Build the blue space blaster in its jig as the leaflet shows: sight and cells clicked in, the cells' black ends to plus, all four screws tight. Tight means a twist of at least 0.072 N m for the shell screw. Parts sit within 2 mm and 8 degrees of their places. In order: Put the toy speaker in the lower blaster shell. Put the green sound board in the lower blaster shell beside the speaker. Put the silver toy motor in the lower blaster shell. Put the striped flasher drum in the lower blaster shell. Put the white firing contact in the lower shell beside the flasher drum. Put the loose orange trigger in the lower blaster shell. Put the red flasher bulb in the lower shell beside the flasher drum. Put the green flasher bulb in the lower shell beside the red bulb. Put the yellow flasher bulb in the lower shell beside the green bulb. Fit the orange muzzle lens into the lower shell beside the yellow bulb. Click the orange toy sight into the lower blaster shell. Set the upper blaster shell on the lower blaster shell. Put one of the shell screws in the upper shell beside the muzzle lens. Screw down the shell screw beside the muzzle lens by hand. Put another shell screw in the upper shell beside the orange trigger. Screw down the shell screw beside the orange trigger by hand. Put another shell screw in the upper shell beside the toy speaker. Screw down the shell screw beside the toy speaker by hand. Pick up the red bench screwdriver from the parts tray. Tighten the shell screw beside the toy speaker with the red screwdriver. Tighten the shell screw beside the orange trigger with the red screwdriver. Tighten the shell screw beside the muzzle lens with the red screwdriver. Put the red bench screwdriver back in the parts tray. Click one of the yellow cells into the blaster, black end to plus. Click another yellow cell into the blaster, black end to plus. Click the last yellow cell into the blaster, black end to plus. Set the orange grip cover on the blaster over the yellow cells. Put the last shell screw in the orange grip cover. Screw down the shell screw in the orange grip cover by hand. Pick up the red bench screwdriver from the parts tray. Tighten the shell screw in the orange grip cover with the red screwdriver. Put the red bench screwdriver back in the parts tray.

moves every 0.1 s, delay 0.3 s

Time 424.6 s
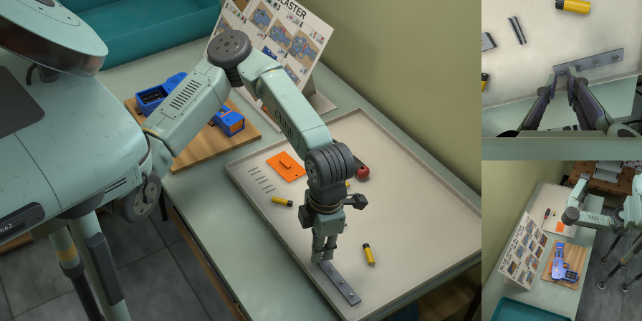C545 R537731425500600500526500403018e493668504

hold
hold
R500500500500500500482
hold
hold
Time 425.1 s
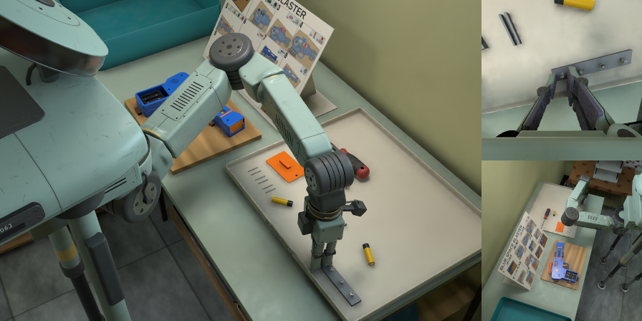C545 R537736425500600500526500403018e494670504

hold
hold
hold
hold
hold
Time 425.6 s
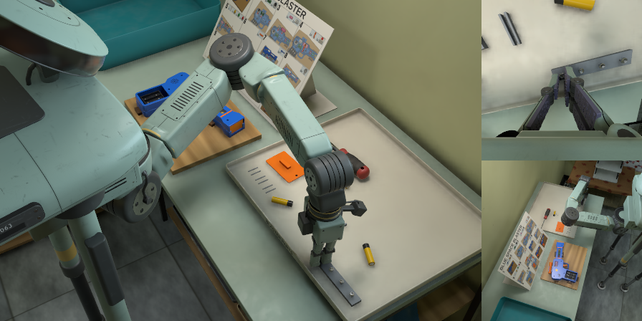C545 R537736425500600500526500403008e494670504

R500494500
R500488500
R500481500
R500478500
R500480500
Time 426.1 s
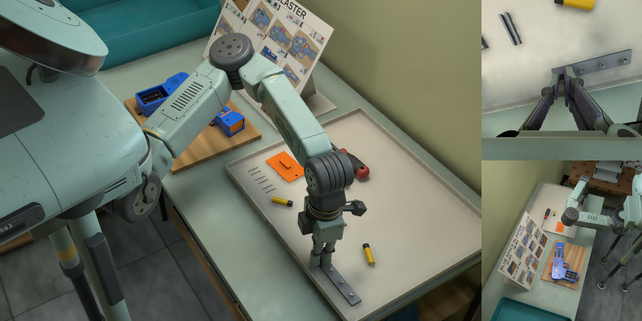C545 R537735425500600500526500403008e494670504

R500487500
R500494500
hold
hold
R500491502500499500500
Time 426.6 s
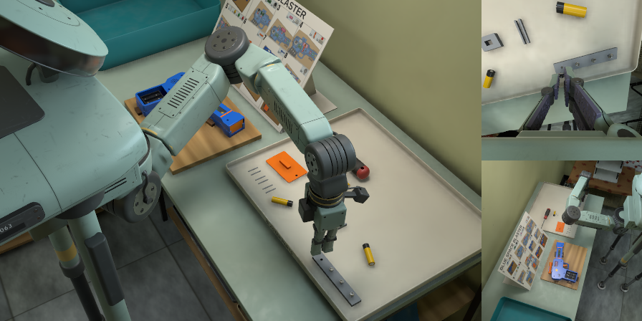C545 R537725425501600500526500403008e492665504

R498482506500496500500
R491475519500486500500
R484474534500475500500e465492521
R479480547500467500500e457506530
R475489555500461501500e447508531
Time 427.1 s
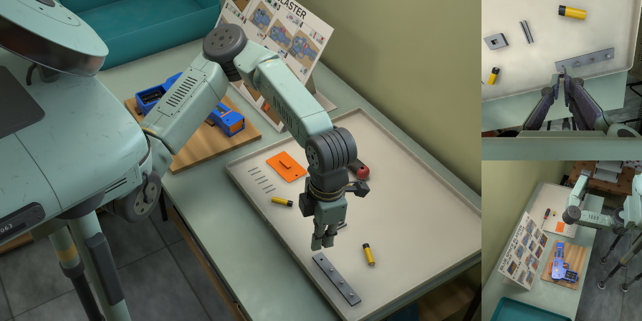C545 R536721426501600500528500404008e491663504

R474497558500458501500e438502527
R473499559500457501500e432498521
R473500559500456501500e431497515
R473501558500457501500e433498508
R473501559501457501500e434497502
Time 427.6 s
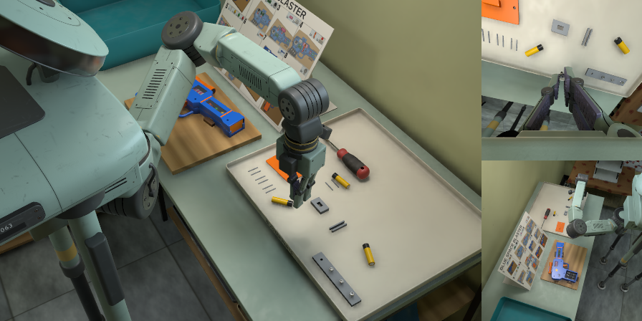C545 R526713446501600500572499431008e465663517

R473500560501457501500e437498497
R473500559501457501500
R473500559500457501500
R474500558500458500500
R474500559501458500500
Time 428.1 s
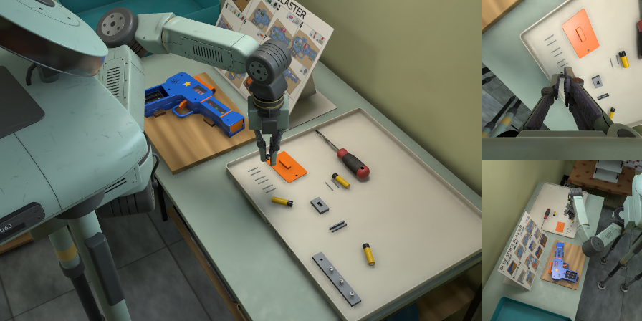C545 R510713480500600500599500510008e430663521

R474501556501460501500e467497487
R476503551500463501500
R482508541500470500500
R487512530501478500500
R493514517501488501500
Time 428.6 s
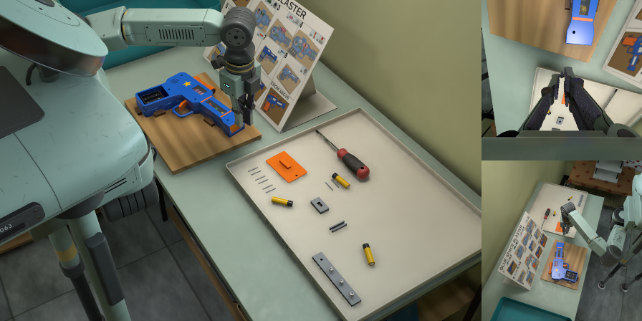C545 R497713508500600500569500572008e405661513

R497514508501494501500
R500509502
R500504500
hold
hold
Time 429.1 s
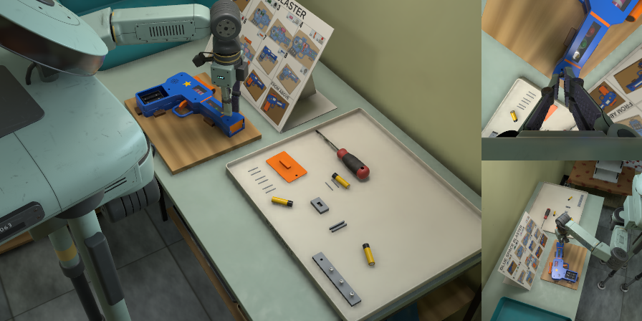C545 R489718524499600499533501594008e400662511

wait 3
R500503500
R500505500
R500505500
R501504500
R501503500
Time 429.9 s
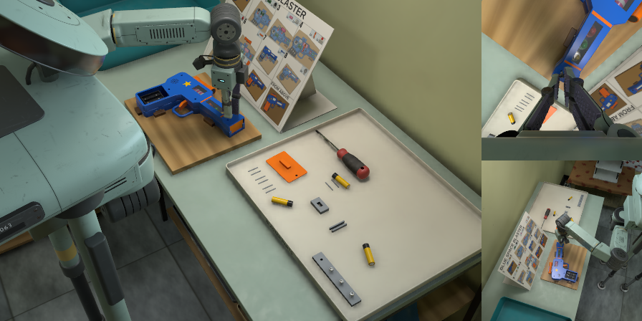C545 R489720524499600500533500594008e400662511

R501502500
R500501500
R500501500
R499501500
hold
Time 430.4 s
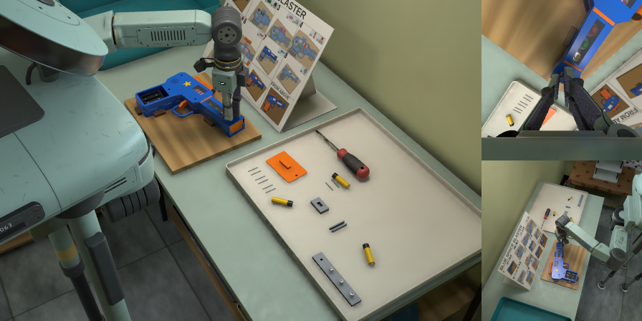C545 R489722524499600500533500594008e400663511

R499500500
hold
R500500499
R500501499
R500502500
R500503501
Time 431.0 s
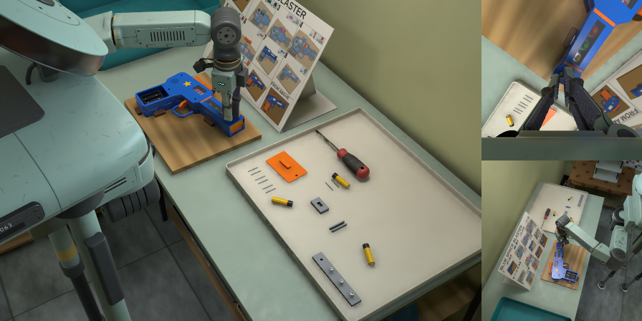C545 R489722524499600500533500594008e400663511

hold
hold
hold
R500502500
R500503500
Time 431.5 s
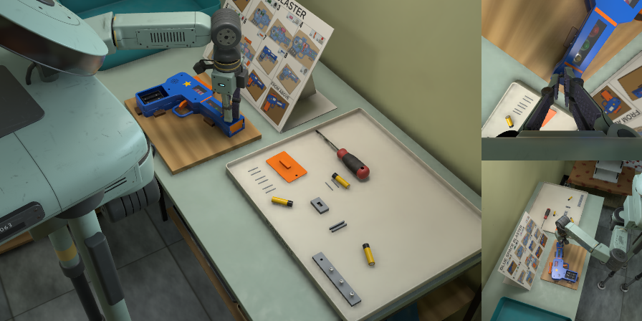C545 R489723524499600500533500594008e400663511

R500503500500502499500
R500502500500508500500
R499501499500527500500
R498501498500546500500e498520506
R498501498500557500500
R497501498500558500500
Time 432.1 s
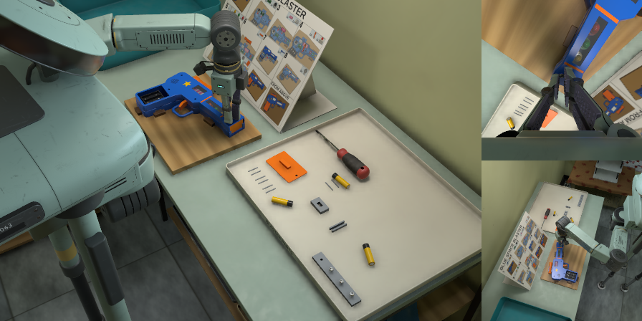C545 R489724524500600500536500593008e399664512

R497501499500559500500
R497501500500559500500
R496501501500559500500e497509501
R497501501500558500500e496503499
R497501502500558500500
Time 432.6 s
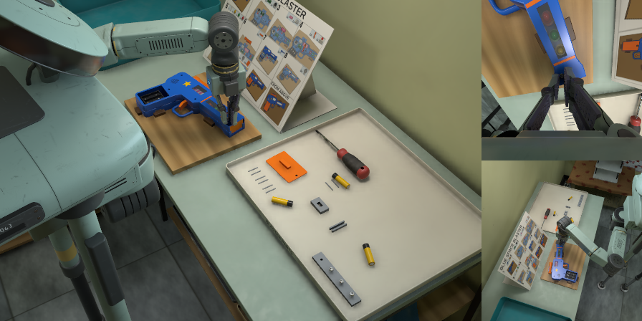C545 R488724523500600500597500523008e398674514

R497501503500559500500e499501499
R498501503500560500500
R499501503500558500500e499498499
R499501504500559501500e500496499
R500501504500559500500e502502501
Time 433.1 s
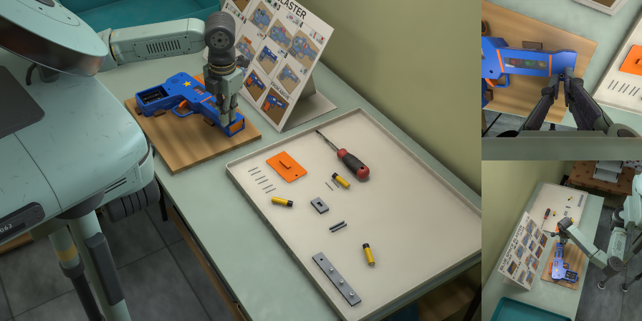C545 R486724523500600500574500432008e397678515

R501501504500559500500e501498500
R501501503500559500500e502500501
R502501503500558500500e502499501
R503501503500558500500e503497501
R503501502501560500500
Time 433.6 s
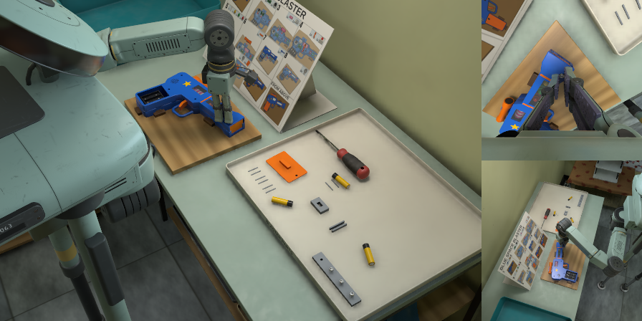C545 R485724525500600500476500403008e397678515

R503501501501558500500e502500501
R503501500500559500500e504498501
R503501500500558500500
R503501499500560500500e503499501
R503501498500558500500e503495500
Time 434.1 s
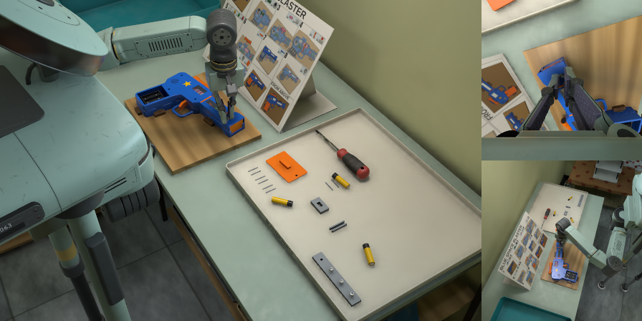C545 R487724526500600500401500485008e398678515

R502501498500559500500
R502501498500556500500
R501501498500536500500
R500501499500513500500
R500501500
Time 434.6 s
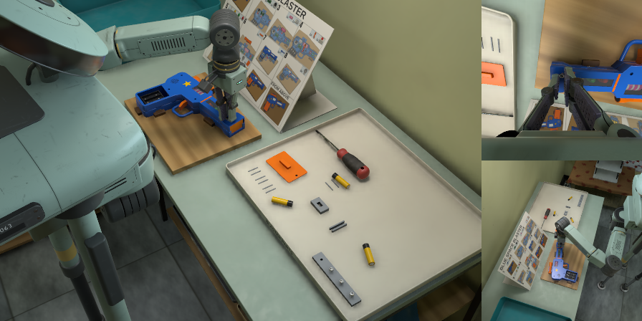C545 R488724526500600500430500571008e400678516

hold
R500501500500499500514
R500500500500499500506
R500499501500494500500
R499499502500474500500
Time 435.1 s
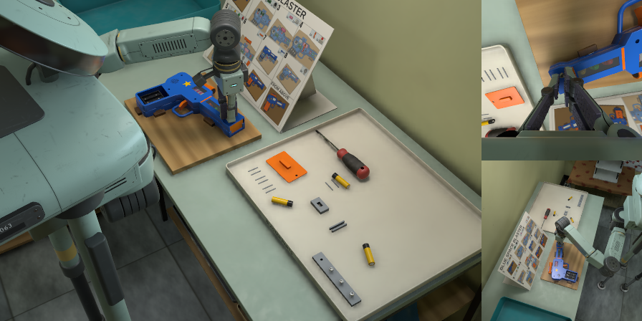C545 R489724525500600500467500594008e401681517

R498499502500454500500
R497500502500443500500
R497500502500442500500e495481493
R497500502500441500500
R497500501500441500500
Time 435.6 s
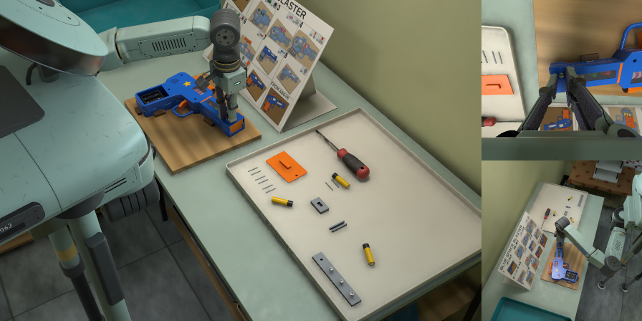C545 R488724526500600500436500577014e400678516

R497499500500441500500
R497499499500441500500
R497500498501442500500e496490494
R497500498500442500500e496494496
R498500498500442500500e497498498
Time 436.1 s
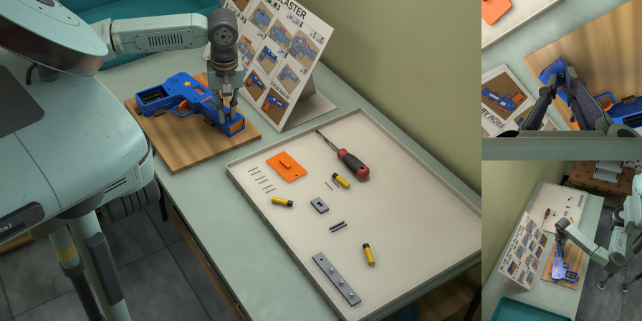C545 R487724527500600500400500492014e398668512

R498500497500441500500e498500499
R499501496500442500500e498501499
R500500497500441500500e499501500
R500500497500441500500e500500500
R501500497500442500500e500500500
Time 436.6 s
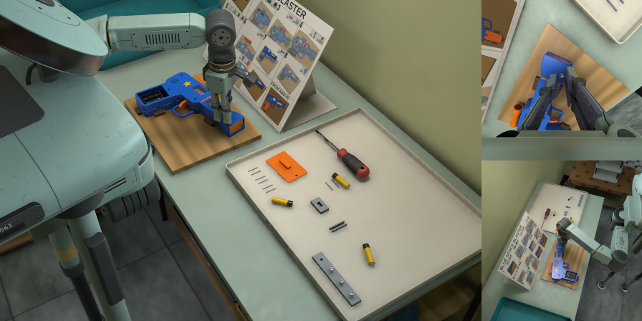C545 R486724525500600500468500405014e397665510

R502500497500442500500e501501501
R503500497501442500500e501500501
R503500498501441500500e502500501
R503500499500441500500e503501502
R503499500500441500500e503501502
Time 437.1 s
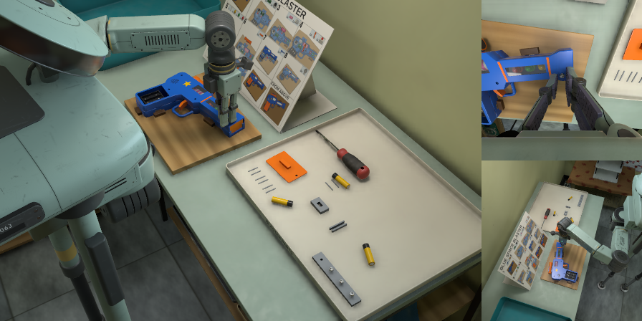C545 R486724524500600500560500420014e397665510

R503500500500442500500e503501502
R503500501500442500500e503496500
R503500502500444500486e503500502
R502500501500462500500
R501501500500481500500e500504502
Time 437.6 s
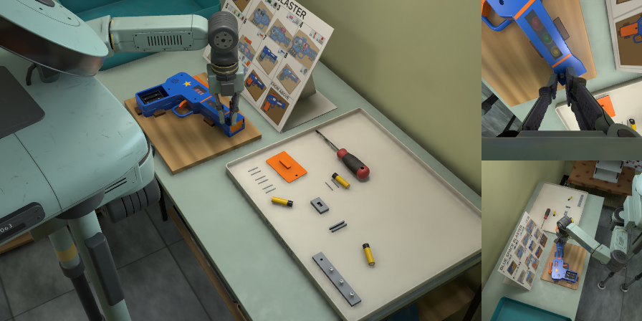C545 R487724523500600500599500513014e398665511

R500500500500498500500
R500500500500510500500
R499500499500529500500
R498500499500548500500
R497500499500557500500
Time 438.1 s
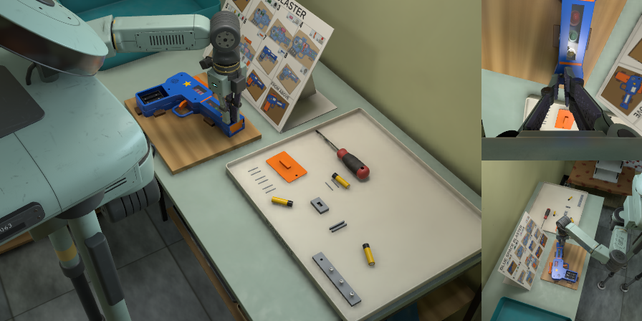C545 R488724524500600500570500572008e399666512

R497500500500558500500
R497500500500558500500
R497500501500559500500
R497500502500559500500e498505500
R497500502500558500500
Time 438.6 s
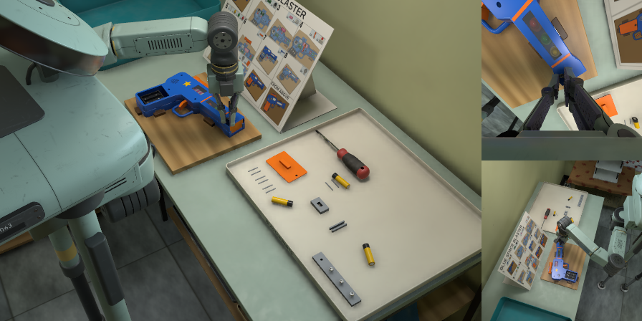C545 R487724523500600500600500498008e398674514

R498500503500559500500e499496498
R498500503500560501500e500497499
R499500503500558501500e500498500
R500500504500560500500e501499500
R500500504500560500500e502502501
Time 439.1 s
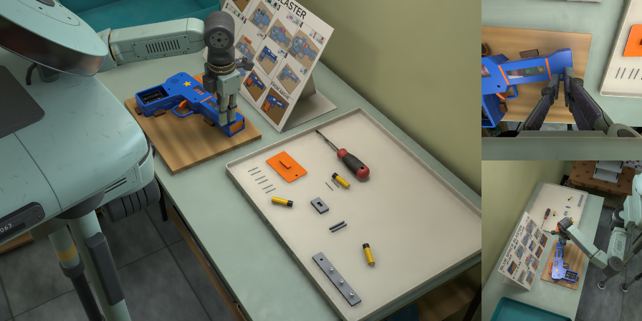C545 R486724524500600500555500417008e397678515

R501500503500559500500e502497500
R502500503500559500500e502499501
R502500503500560500500
R503500502500558500500e503498501
R503500501500559500500
